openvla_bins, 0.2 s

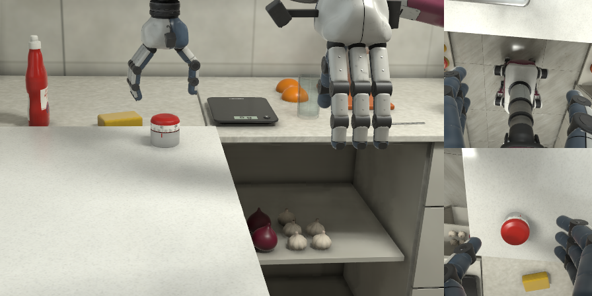R -118 -121 1384, -4 94 34, -96 7 -28, 99, tips 0 -59 145, 23 58 147, 0 58 147, -23 58 147. L 139 -40 789, -3 94 34, -11 -34 93, 126, tips 0 76 145, 23 -74 147, 0 -74 147, -23 -74 147. Camera 493, 3 -94 -34

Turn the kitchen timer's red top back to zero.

128 128 128 128 139 132 202 128 128 128 128 128 128 128 128 128 128 128 128 128 128 128 128 128 128 255 128 128 128 128 128 128 128 128 128 128 128 128
